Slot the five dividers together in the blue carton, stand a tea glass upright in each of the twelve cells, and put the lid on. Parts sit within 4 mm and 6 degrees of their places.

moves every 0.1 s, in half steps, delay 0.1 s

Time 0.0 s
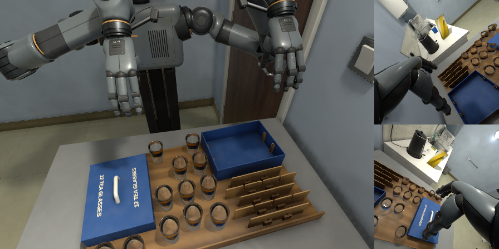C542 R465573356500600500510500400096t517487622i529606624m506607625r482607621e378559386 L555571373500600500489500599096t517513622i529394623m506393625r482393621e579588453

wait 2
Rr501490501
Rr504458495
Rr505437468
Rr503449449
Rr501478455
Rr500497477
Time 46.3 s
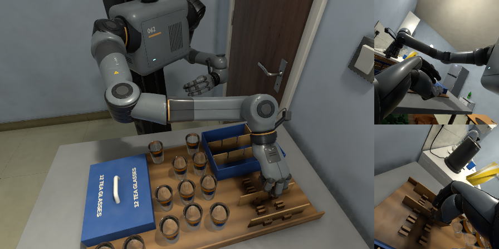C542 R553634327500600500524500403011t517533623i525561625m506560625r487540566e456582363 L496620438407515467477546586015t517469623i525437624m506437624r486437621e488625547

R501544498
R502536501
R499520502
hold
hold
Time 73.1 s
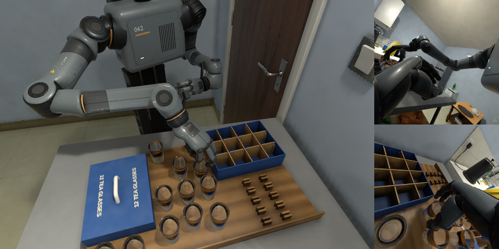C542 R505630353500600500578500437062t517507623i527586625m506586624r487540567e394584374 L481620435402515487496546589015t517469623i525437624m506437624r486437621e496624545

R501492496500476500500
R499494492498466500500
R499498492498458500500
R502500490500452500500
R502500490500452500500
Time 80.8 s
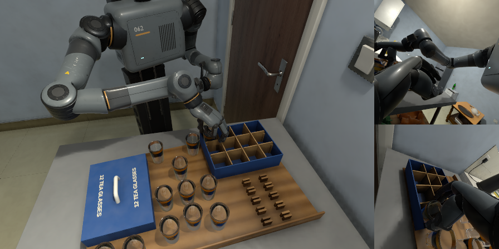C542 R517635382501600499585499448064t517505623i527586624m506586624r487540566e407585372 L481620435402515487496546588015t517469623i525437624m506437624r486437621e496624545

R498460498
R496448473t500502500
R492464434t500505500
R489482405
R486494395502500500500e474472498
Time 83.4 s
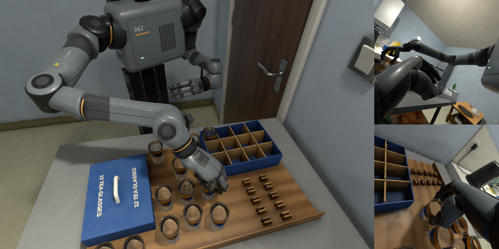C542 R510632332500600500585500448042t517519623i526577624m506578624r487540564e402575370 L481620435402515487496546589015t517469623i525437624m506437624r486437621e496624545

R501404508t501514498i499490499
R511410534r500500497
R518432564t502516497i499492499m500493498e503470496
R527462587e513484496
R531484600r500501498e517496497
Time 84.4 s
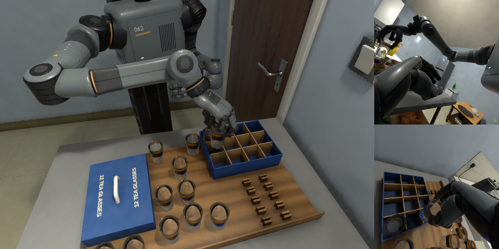C542 R520612366500600499585499448042t517518623i526576625m506576624r487542557e409570368 L481620436402515487496546588015t517469623i525437624m506437624r486437621e496624545

R501506506
R500500500502500500500
R500500500
hold
hold
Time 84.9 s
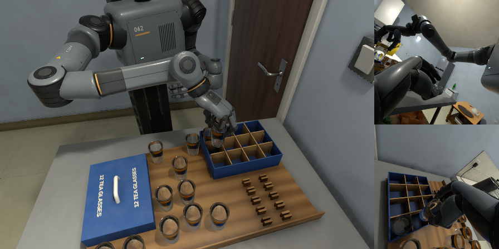C542 R521614368500600500585500448042t517518623i526576625m506576624r487542557e409570368 L481620435402515487496546589015t517469623i525437624m506437624r486437621e496624545

R491524507498500500500
R484550514498500498500
R488574510
R495586503
R500572500
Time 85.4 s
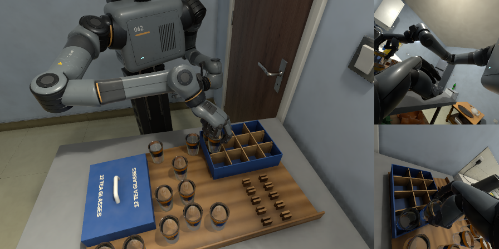C542 R518626370501600500585499448042t517518623i526576625m506576624r487542557e407576369 L481620436402515487496546588015t517469623i525437624m506437624r486437621e496624545

R500544500
R500518500
hold
hold
R500504500
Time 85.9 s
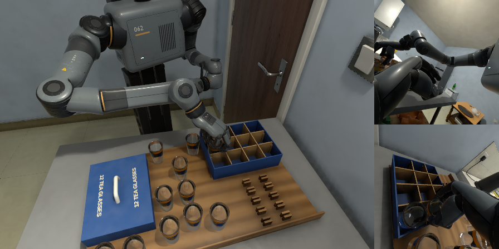C542 R519635370501600499585498448042t517518623i526576625m506576624r487542557e407582371 L481620436402515487496546588015t517469623i525437624m506437624r486437621e496624545

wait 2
Rt502512499i500494499m500495499r500501500
Rt501504500i500498500m500498500r500501500
Rt500499500i500501500m500501500r500499500
Rt500499500r500499500
Rt500498500i500502500m500502500
Rt500498500i500502500m500502500
Rt500494500i501506500m500506500r500500501
Rt500490500i501508500m500507500r500499505
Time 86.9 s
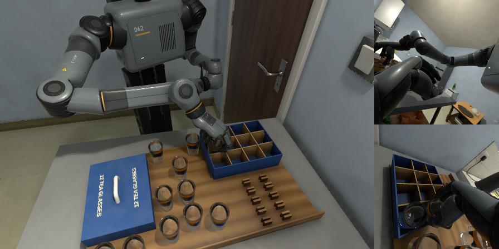C542 R519635370501600500585499448047t517515623i526579625m506579624r487542557e407582371 L481620435402515487496546588015t517469623i525437624m506437624r486437621e496624545

Rt500489500r500499505
Rt500489500r500499506
Rr500499505
hold
R500496500t500502500r500500502
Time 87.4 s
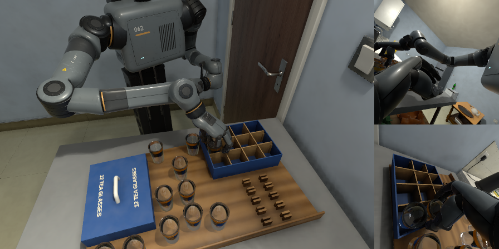C542 R518635370501600500585499448066t517503624i527586625m506586624r487540564e407582371 L481620435402515487496546588015t517469623i525437624m506437624r486437621e496624545

R500474500t500504500e497482495
R495452495t500504500r500500501e493468493
R467456479t500503500e468464497
R438472460
R419488447500502500500
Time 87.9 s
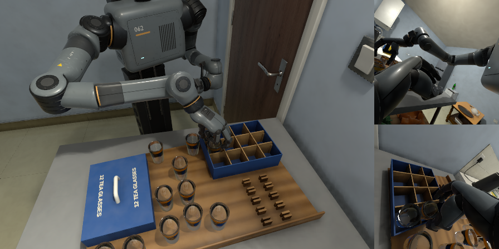C542 R514627367501600499585499448063t517507624i527586625m506586624r487540567e399574371 L482620436402515487495546588015t517469623i525437624m506437624r486437621e496625545

R416498444
R417504446502502502500
R425508450
R447516463
R467522477
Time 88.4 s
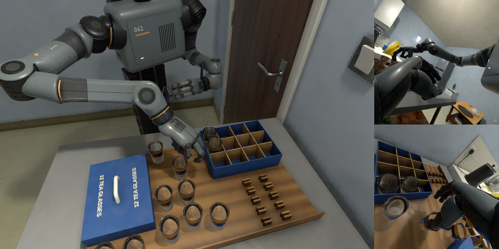C542 R493627353501600500584499446062t517507624i527586625m506586624r487540567e382568376 L481620435402515487496546588015t517469623i525437624m506437624r486437621e496624545

R485516490
hold
R500500500
hold
R500500500
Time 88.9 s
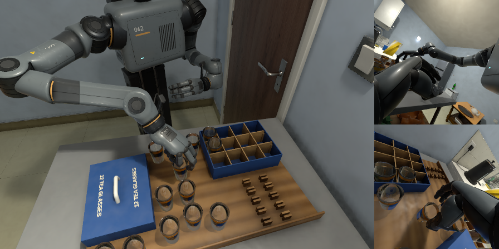C542 R489630350500600500584500446062t517507624i527586625m506586624r487540567e379567377 L481620435402515487496546588015t517469623i525437624m506437624r486437621e496624545

hold
hold
R500516502t500506500i500495500m500494500e502498498
R498530502t500511500i499489500m500489500e504508499
R498526502t500512500i499489500m500488500
R498516500t500502500i500499500m500499500
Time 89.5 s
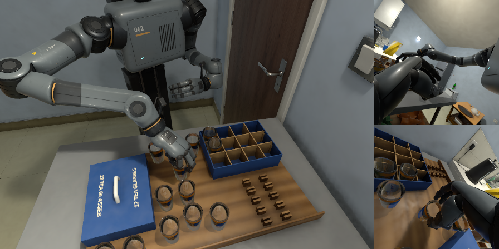C542 R488634351500600500584500446047t517514624i526578625m506578624r487540567e380568377 L481620435402515487496546588015t517469623i525437624m506437624r486437621e496625545

Rt501507499i500499499m500499499r500500498
R500502500t501513498i500496499m500496498r500500497
R500482500t501515498i500493499m500493498
R500458500t501515498i499491499m500491499r500500497
R500428502r500500497
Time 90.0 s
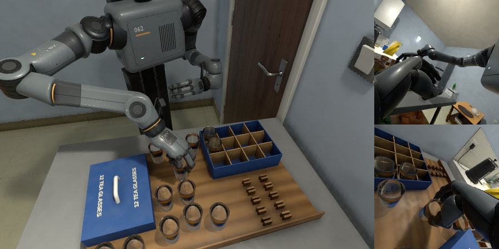C542 R488631350500600500584500446043t517518623i526577624m506577624r487540563e379567377 L481620435402515487496546589015t517469623i525437624m506437624r486437621e496625545

R506406503r500500497
R528412504m500492498r500500497
R556428507
R581456511r500501497
R597482513e593520464
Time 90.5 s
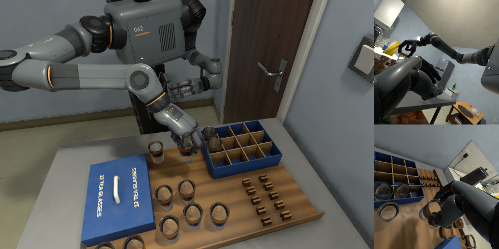C542 R497611352500600500584500446042t517517624i526576624m506576624r487540559e383561375 L481620436402515487496546588015t517469623i525437624m506437624r486437621e496625545

R603496514e600516469
R597502513r500501499
R569512511
R540520506
R516516503
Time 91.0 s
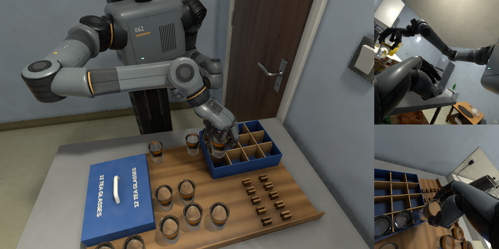C542 R521613355500600500584500446042t517517624i526576624m506576624r487542557e409567368 L481620436402515487495546588015t517469623i525437624m506437624r486437621e496625545

hold
hold
R500500500
hold
hold
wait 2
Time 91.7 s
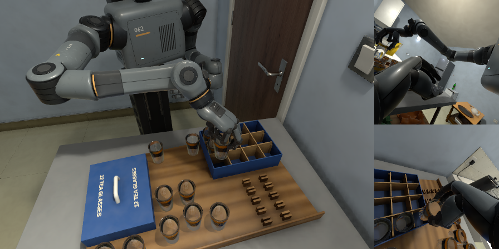C542 R522614355500600500584500446042t517517624i526576624m506576624r487542557e410568368 L481620435402515487496546589015t517469623i525437624m506437624r486437621e496625545

R498526502
R497556504
R498578502500502502500
R500582500t500516497i500493499r500501499
R500564502
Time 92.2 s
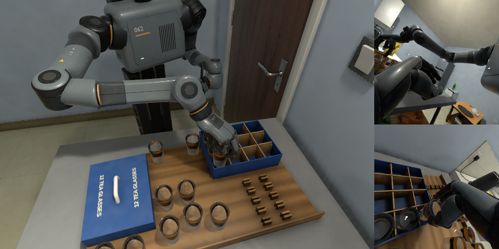C542 R521629355499600500584501446042t517517623i526576624m506576624r487542557e410575369 L481620435402515487496546589015t517469623i525437624m506437624r486437621e496625545

R500538502
R500518502
R500504500
hold
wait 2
Rt501508499i500497500m500496499
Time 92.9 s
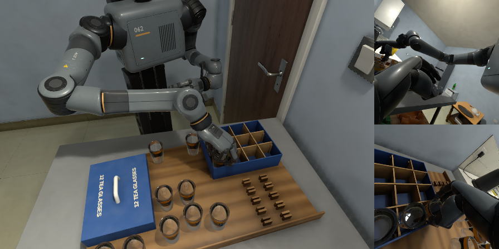C542 R521634355499600500584500446042t516517623i526576624m506576624r486543556e410578369 L481620435402515487496546588015t517469623i525437624m506437624r486437621e496625545

Rt500500501i500499500m500499500
Rt500499500i500501500m500501500
Rt500499500i500502500m500502500
Rt500499499i500503500m500503500
Rt500498500i500503500m500503500
R500500500t500492500i501508500m500507500r500499504
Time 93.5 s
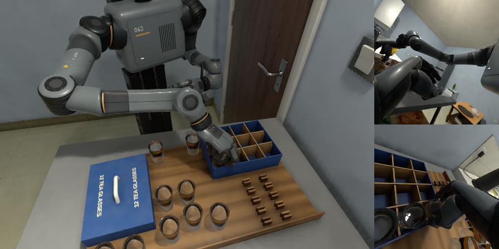C542 R521635355499600500584500446048t516515623i526579625m506579625r486543556e410578369 L481620435402515487496546589015t517469623i525437624m506437624r486437621e496625545

Rt501493500i501506500r500499505
Rr500500506
Rm500502500r500499505
Rr500499505
Rr500498504
